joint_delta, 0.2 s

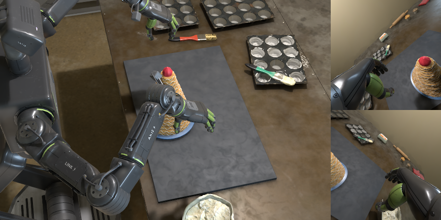R joints 108 60 -83 108 81 -81 44, 498 -251 1079, 0 0 -100, 100 10 0, 78, tips 15 0 124, 21 94 126, 4 93 126, -13 94 122, -28 93 108. L joints 107 41 -76 107 77 -91 59, 492 132 1112, 2 -1 -100, -99 10 -2, 53, tips 15 -13 125, 21 -80 125, 4 -81 126, -13 -81 122, -28 -82 109. Torso joints 363. Base. Camera 202 -1134 2288, 15 62 -77, 97 -23 0

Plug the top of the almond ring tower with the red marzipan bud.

R500500500500500500500501t500500500i500500500m500501500r500500500l500501500 L505569493498521516432501t500500500i500500500m500500500r500500500l500500500 B500500500
